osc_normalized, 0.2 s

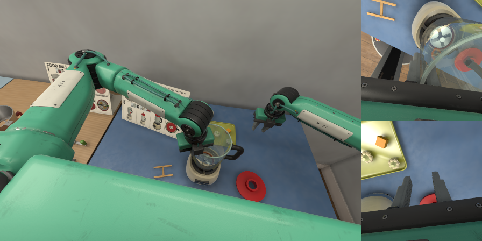R 563 -290 981, 0 0 -100, -4 -100 0, 36. L 339 5 1073, 0 -6 -100, 38 -92 6, 6. Base. Head 12 54. Camera 125 13 1569, 57 12 -82, 20 -98 0

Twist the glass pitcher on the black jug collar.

[0.000, 0.000, 0.000, 0.000, 0.000, 0.000, 0.34, -0.006, -0.002, -0.004, 0.000, 0.000, 0.000, 1.00, 0.000, 0.000, 0.000, 0.000, 0.000]
